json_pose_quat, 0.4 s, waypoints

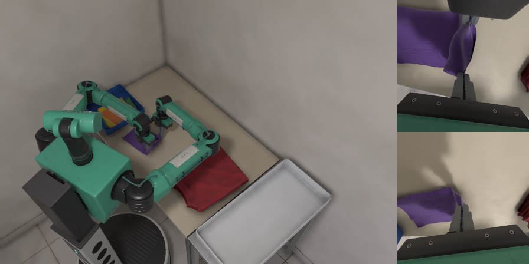R 540 20 87, -26 2 -97, -11 -99 0, 3. L 427 32 88, 0 0 -100, -17 -98 0, 2. Base. Camera -304 -755 1543, 52 33 -79, 53 -85 0
{"right": {"position": [0.540, 0.020, 0.087], "rotation": [0.005, -0.990, 0.053, 0.130], "gripper": 0.003}, "left": {"position": [0.427, 0.032, 0.088], "rotation": [0.001, -0.996, 0.088, -0.001], "gripper": 0.002}, "base": [0.000, 0.000, 0.000]}

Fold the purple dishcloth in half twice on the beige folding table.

{"right": {"position": [0.543, 0.043, 0.108], "rotation": [0.005, -0.990, 0.057, 0.131], "gripper": 0.005}, "left": {"position": [0.429, 0.054, 0.108], "rotation": [0.000, -0.998, 0.067, 0.000], "gripper": 0.000}}
